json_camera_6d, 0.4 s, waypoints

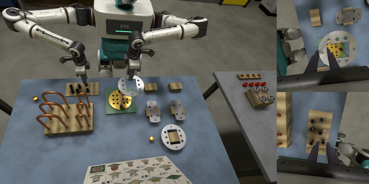R -345 -78 947, -15 53 84, -14 -85 51, 27. L -48 -94 861, -15 52 84, 14 85 -50, 32. Base. Camera 872, 15 -53 -84
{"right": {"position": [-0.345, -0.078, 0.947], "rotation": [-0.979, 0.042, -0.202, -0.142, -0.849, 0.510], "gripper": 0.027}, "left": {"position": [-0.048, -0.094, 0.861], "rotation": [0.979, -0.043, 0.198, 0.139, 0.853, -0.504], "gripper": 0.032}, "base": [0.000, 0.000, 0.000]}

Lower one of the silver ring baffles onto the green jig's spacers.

{"right": {"position": [-0.344, -0.078, 0.947], "rotation": [-0.979, 0.042, -0.201, -0.142, -0.849, 0.510], "gripper": 0.027}, "left": {"position": [-0.100, -0.090, 0.855], "rotation": [0.978, -0.038, 0.205, 0.142, 0.844, -0.517], "gripper": 0.020}, "base": [0.000, 0.000, 0.000]}
